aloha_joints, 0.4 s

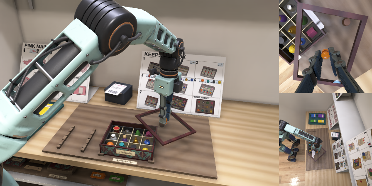R joints 41 47 31 76 -24 64 -83, 578 -227 130, 0 0 -100, 97 -24 0, 19. Torso joints 356. Base. Camera -121 -385 626, 82 31 -48, 36 -93 2
[0.716, 0.814, 0.538, 1.328, -0.427, 1.114, -1.454, 0.14, 0.356, 0.000, 0.000, 0.000]

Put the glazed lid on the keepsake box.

[0.757, 0.732, 0.622, 1.511, -0.466, 1.052, -1.652, 0.07, 0.355, 0.000, 0.000, 0.000]
